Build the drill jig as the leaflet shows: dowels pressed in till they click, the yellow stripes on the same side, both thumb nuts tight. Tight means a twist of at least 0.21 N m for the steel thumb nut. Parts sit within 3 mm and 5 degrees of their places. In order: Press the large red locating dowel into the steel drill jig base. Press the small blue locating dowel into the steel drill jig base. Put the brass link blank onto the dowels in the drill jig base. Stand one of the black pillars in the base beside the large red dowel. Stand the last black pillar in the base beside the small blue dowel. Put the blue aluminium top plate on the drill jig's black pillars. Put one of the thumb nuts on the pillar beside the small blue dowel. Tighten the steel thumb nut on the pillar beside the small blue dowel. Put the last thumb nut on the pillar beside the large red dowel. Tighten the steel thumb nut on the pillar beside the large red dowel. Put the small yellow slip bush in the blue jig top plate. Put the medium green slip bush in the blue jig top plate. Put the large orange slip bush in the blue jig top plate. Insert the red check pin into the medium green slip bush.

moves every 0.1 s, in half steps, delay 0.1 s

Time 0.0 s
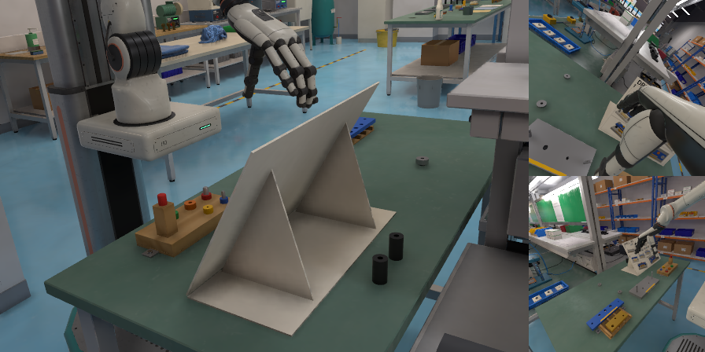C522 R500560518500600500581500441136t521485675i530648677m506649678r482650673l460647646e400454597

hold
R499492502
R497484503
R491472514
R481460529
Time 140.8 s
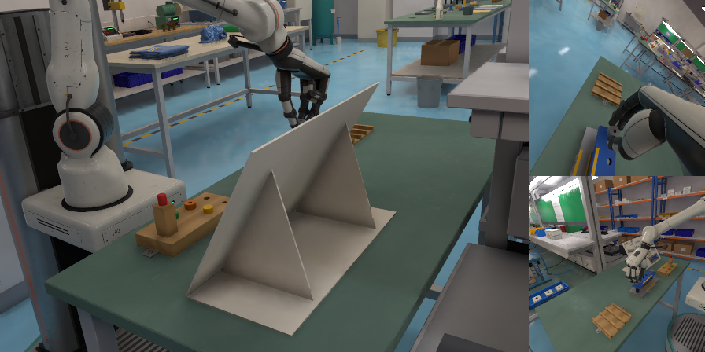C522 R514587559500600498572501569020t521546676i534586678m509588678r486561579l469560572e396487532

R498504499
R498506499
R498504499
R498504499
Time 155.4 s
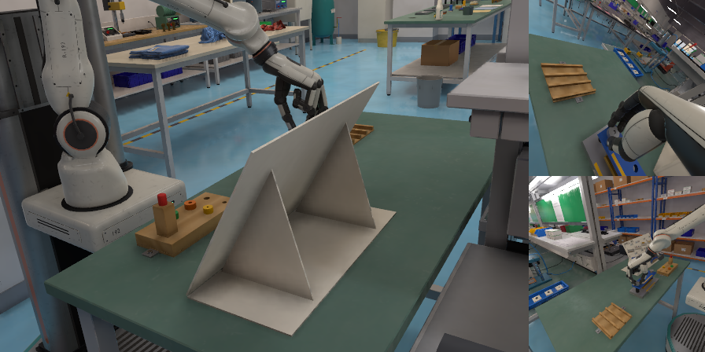C522 R515591560499600499600500493017t520544676i534582678m508583677r486560580l469560572e389486532

R498498496500540500500
R499498494500544500500
R499498494497548500500
R499498494497550500500
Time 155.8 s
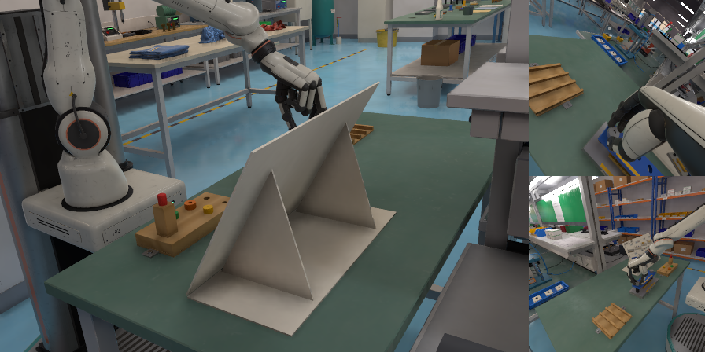C522 R515591560500600500593500463017t519544676i534581678m508584678r485561579l469560572e392486534

R498498496499550502500
R497498495499548502500
R497498495497548503500
R495500493497548503500t513524493
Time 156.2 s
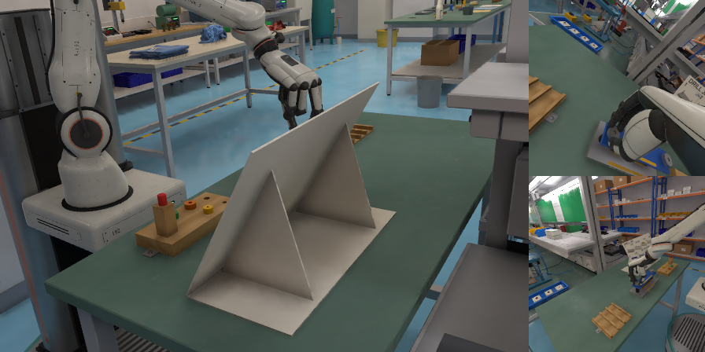C522 R515591560500600499575499433017t516544676i534581678m508585678r485561579l469560572e399487538

R495500493499546502500
R494500492499540502500t516525492m500486493
R495500493500534503500
R498500499500520503500t516526492i497486495m500489495
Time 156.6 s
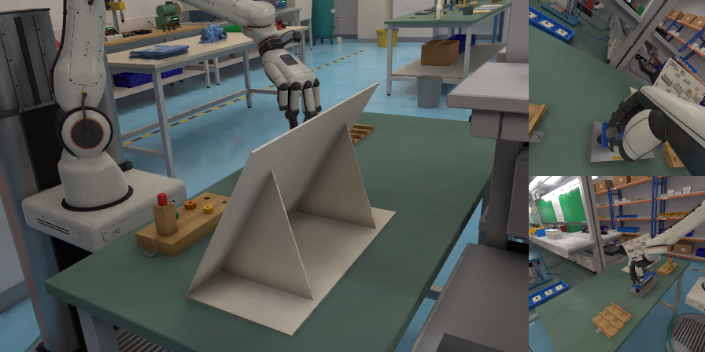C522 R515590559500600499552499415017t517543676i534583678m508581676r485561579l469560572e406489542

hold
Ri496485494m500493497
hold
R500500500500504500500
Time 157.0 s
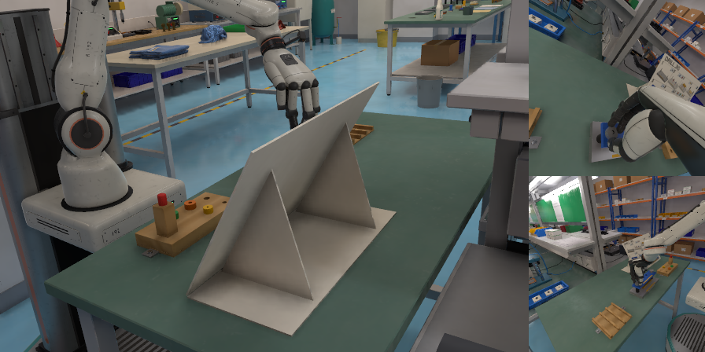C522 R515590559499600498550499414017t517543676i534583678m508580676r485561579l469560572e407489542

R500500500500514500500
R500500500502526501500t517527492i497484494
R500500500502538501500
R500500500500546500500
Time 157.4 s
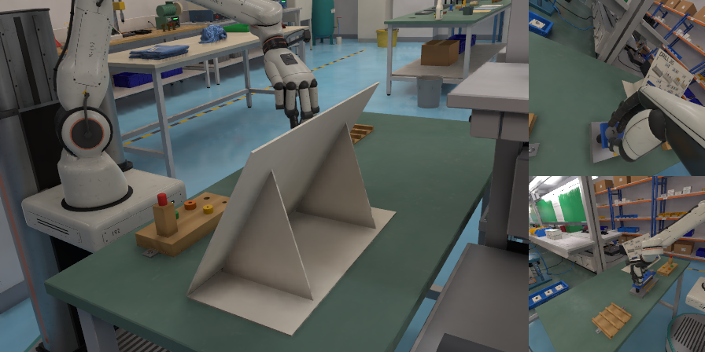C522 R515590559500600499534499406017t521543677i535582678m508581676r485561579l469560572e412491545

R498502499499546502500
R498502499500542503500t507525491m500491496
R497502497502538501500
R494502498502532501500
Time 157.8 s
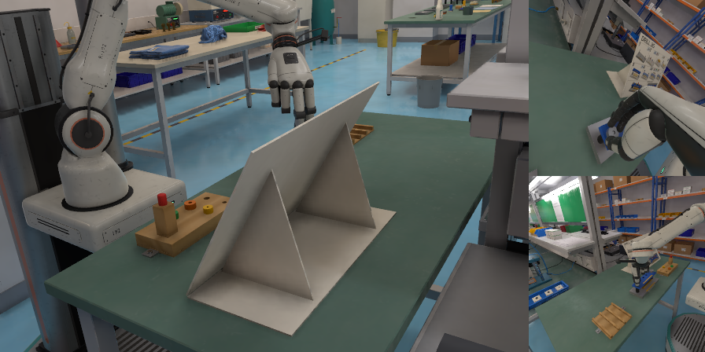C522 R515590559500600498504498400018t521543676i535581678m509584677r485561579l469560572e420495549

R494502498500520503500
Rt509525492i496487495m499487495
Rt500518495
Rt496511498i498493498m499490497r500500501l501500501
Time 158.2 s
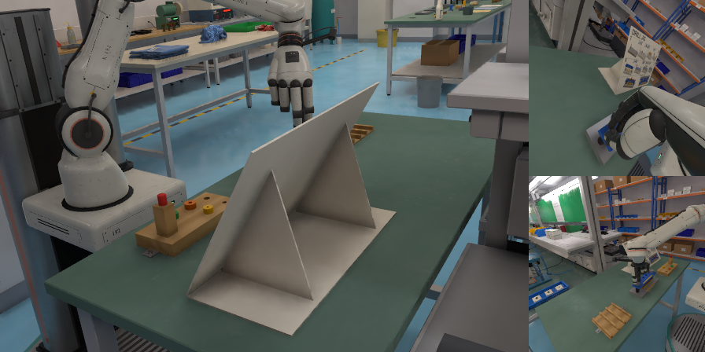C522 R516589559500600498496498400003t533554674i533574676m508582677r485561579l469560572e422496549

Rt493507499i499499500m500494498l501499502
Rt492501500i500505501m500500499r500499502
Rt490489501i501510501m501510500r500497509l501498506
Rt489481502i502517502m501516500r500498506l501497509
Rt488478503i501515501m500516501r500498510l501498508
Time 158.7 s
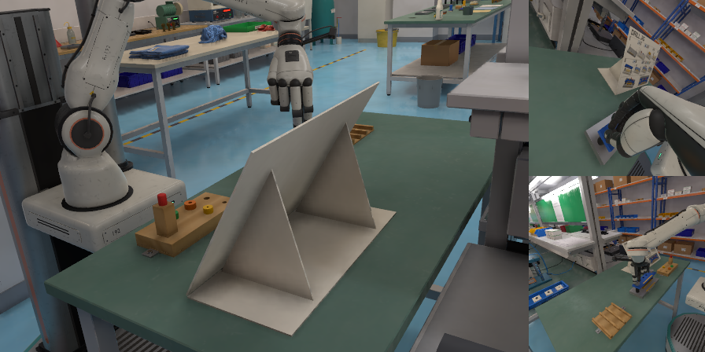C522 R516589559500600498496498400010t532553673i533581676m509587677r486558586l469557577e422496549

Rt487477503i500516501r500499507l500500504
Ri500510501r500499504l500500503
Rt500499500i500506501r500500502
Rt502504500i500501500
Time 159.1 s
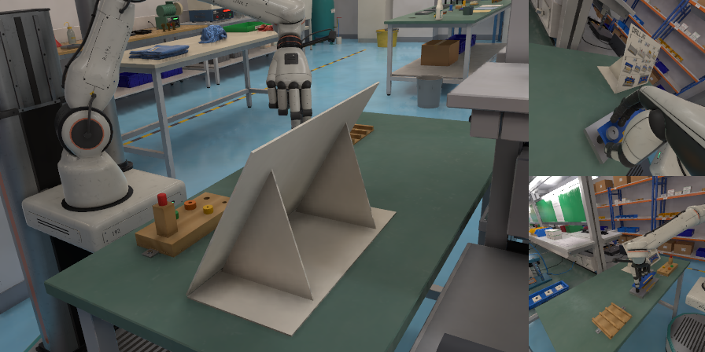C522 R515590559499600498496498400049t518529676i534599678m509600678r486557593l469556584e422496550

R498490499t503504500
R498480499m500499500
R495464496t501501500
R492452491
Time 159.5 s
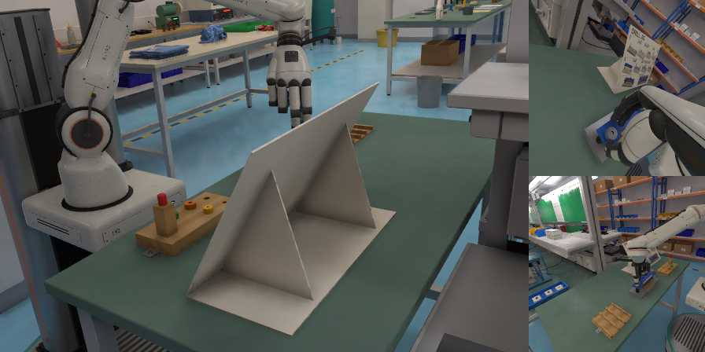C522 R514586559499600498496498400045t521533676i534599678m509599678r486557594l469556584e421495549

R482452475
R472460459
R467476452
R470488457
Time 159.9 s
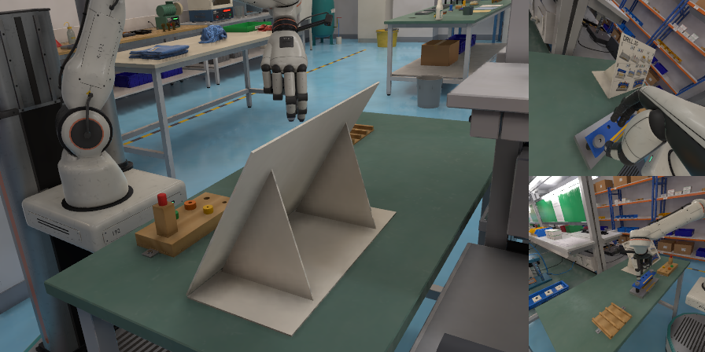C522 R510578552499600499496499400044t521534676i534599678m509599678r486557594l469556584e414491544

R479496469
R487496481
R492498491
hold
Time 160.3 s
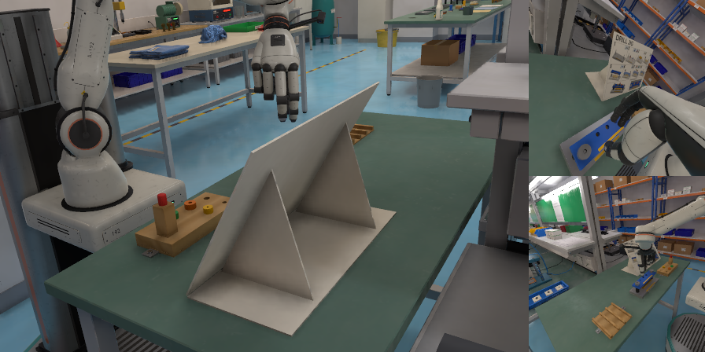C522 R506577547499600499496499400044t521534676i534599678m509599678r486557594l469556584e410490542

R498500499
hold
hold
hold
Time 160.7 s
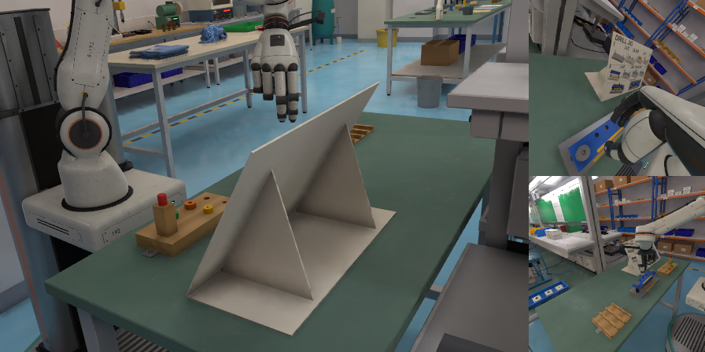C522 R506577547498600498496498400044t521534677i534599678m509599678r486557594l469556584e410490542

Rt500499501i500502501
Rt500488502i498515503m499489495
Rt500473503i495529503m499469469
Rt500459499i491538499m499468447
Rt501468497i495530496m499479442
Rt500478496i495520495m501492462
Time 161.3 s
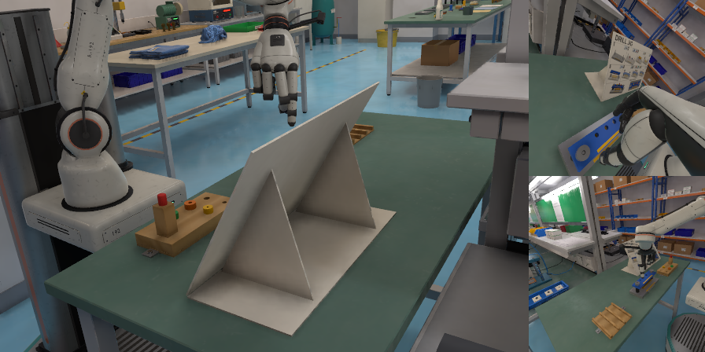C522 R506577547498600498496498400080t521499679i528635681m506566633r486557594l469556584e410490542

Ri497508497m501498484
Ri496507498m501500494
Ri496505498
hold
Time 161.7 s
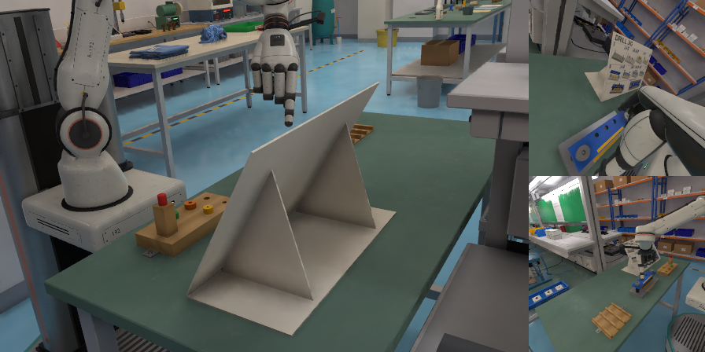C522 R506577547498600498496498400099t521484675i523647677m509562606r486557594l469556584e410490542

hold
hold
R492500491t500509501i500496501
R484500479t500515502i500491502
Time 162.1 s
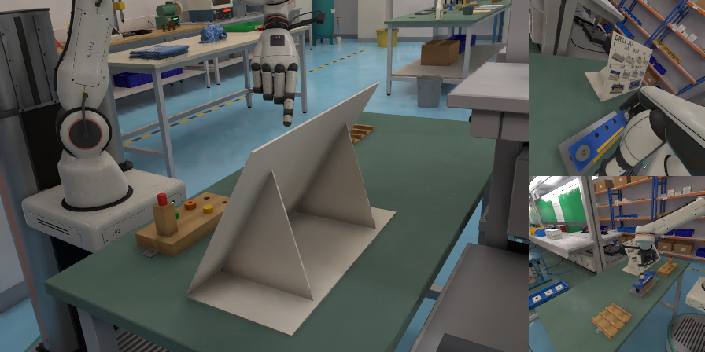C522 R505578545498600498496498400092t521490676i522645677m509562605r486557594l469556584e410490542

R474498460501504498500t500516501i500489501
R463492444501506498500t500512500i500487500
R454484430500510500500t500511500i500489500
R446474421499514502500t500512500i500488500
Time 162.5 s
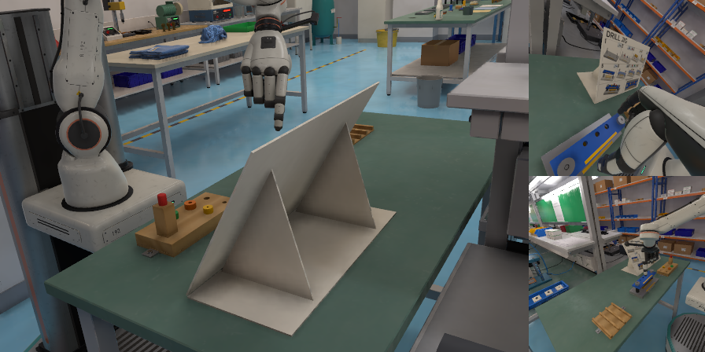C522 R498576535499600500491499400070t521505677i522630678m509562605r486557594l469556584e401488537

R445470418499518502500t500513500i500487500
R445468418497520500500t500511500i500488500
R445470418497518500500t500509496i500488494
R444474417499518502500t500508491i500488487
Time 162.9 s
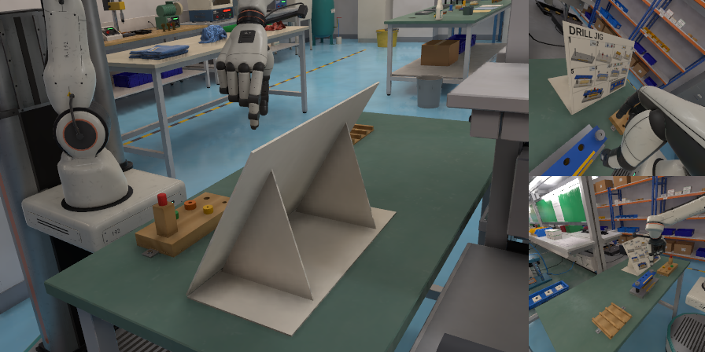C522 R487570517500600500478500402046t522520676i522613677m509562605r486557594l469556584e389486532

R442478416499520502500t501509482i502488480
R444486417496520502500t501506486i502489485
R444500414496518502500i502490493
R445514416499518502500t501506494i500496498
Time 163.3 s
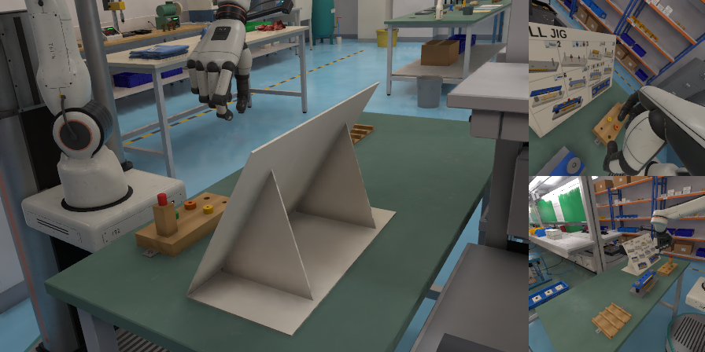C522 R474567499500600500465500406029t523530659i524597657m509562605r486557594l469556584e379486532

R449532421499520502500t501511496i500495500
R452550429496520502500t500502500i500498499r500500499
R460570441496518502500t500503500i501493498m500500497r500501496l501500497
R470582457496518502500t500498499i500499500m499500500r500501500l501500500
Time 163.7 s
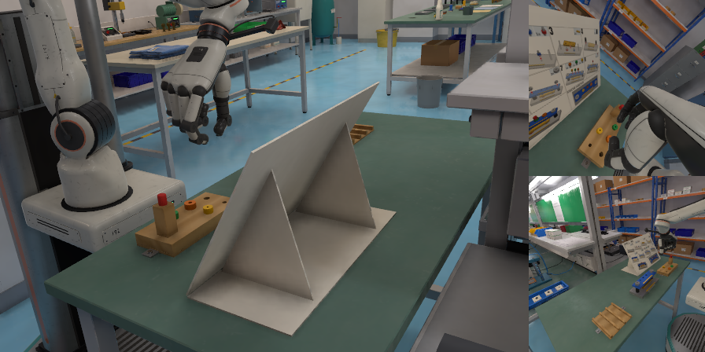C522 R464578483500600501452501412020t523536657i524593656m509562604r486557593l470556584e377487533

R479590469496518502500t501505498i500500501r500500501
R487590479497516500500t501503497i501497499m500500501r500500501l500500501
R490582487497510500500t501503499i500500501m500500501r500500501l500500501
R494566492498506499500t500502499i500498499m501500500r500500499l500499500
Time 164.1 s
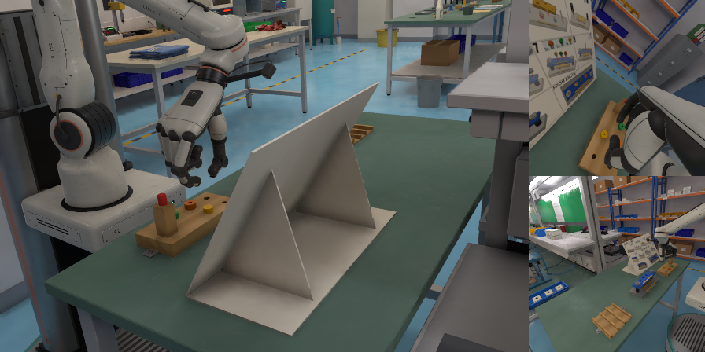C522 R460597478499600500443500418015t524540654i525590656m509562605r486557593l470556584e386486531

R497542497t500501501i499502501m500500501r500500501
R498526499
R499512502
hold
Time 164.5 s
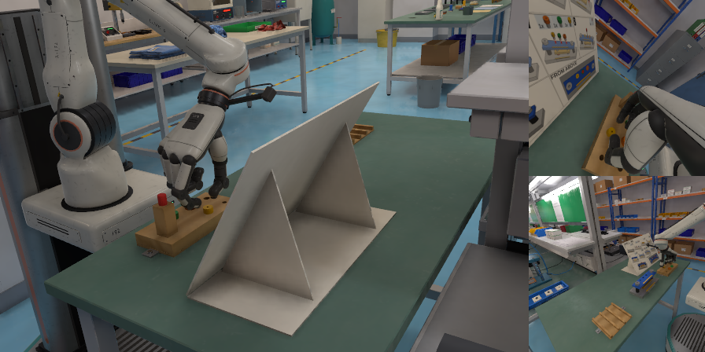C522 R460604478500600500442500419015t524541655i524592657m509562605r486557594l470555584e390486531

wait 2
R498500499
hold
R498504499
R498510499499500502500
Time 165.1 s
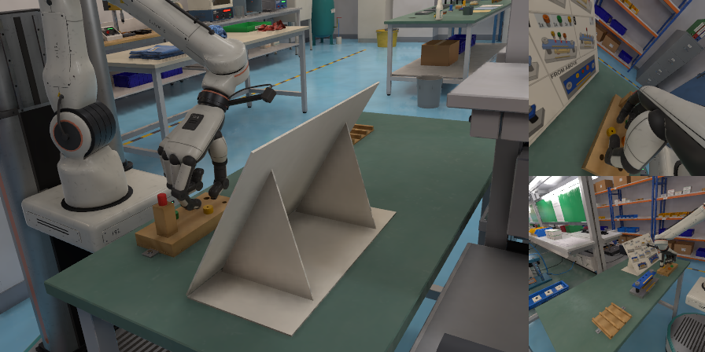C522 R460604478500600500442500419015t524541655i524592657m509562606r486557594l470555584e390486531

R498518499
R500524500
R500522500
R498512499
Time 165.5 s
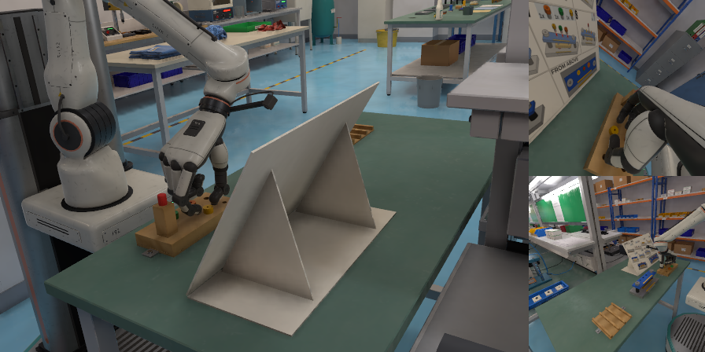C522 R460609478499600499442499419015t524541655i524592657m509562606r486557594l470555584e394486530

R498504499
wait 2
Ri500501501
R500500500t500503500i500498501
Rt500505500i500496501
hold
